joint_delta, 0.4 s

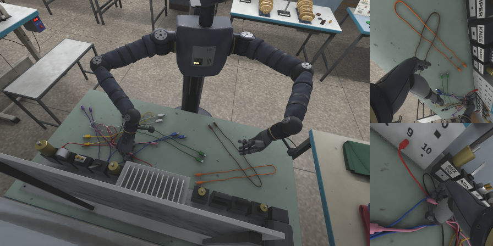R joints 71 67 -91 103 -140 62 -108, 551 -394 3, -3 -7 -100, 93 -36 0, 10, tips 17 29 106, 17 65 108, 6 43 74, -10 40 66, -21 39 59. L joints 94 42 -100 75 -55 69 -68, 605 138 153, -5 -94 -34, -2 -34 94, 96, tips 15 12 123, 21 -106 124, 4 -106 125, -13 -107 122, -28 -104 102. Torso joints 656. Base. Camera 954 -179 862, -57 8 -82, 6 100 5

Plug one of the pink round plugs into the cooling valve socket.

R500500500500500500500494t500505500i500495500m500500499r500500500l499501499 Lt500500500m500500500 B500500500
